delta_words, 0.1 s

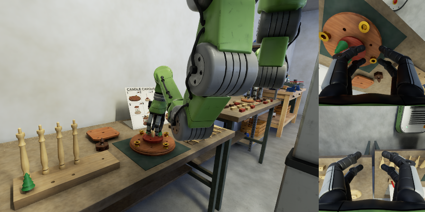R 617 140 1020, 0 100 0, -74 0 -67, 46, tips 18 -31 147, 18 31 146, -18 31 146, -18 -31 146. L -8 280 708, -11 99 4, -29 1 -96, 30, tips 18 23 147, 18 -23 147, -18 -23 146, -18 23 147. Base. Camera 1160, 1 22 97, 100 -5 0

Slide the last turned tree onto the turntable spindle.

R right 0 open 1t500499500i500500500m500500500r500500500 L left 42 down 3 near 40 tipnear 1t500500500i500500500m500500500r500500500 B500500500
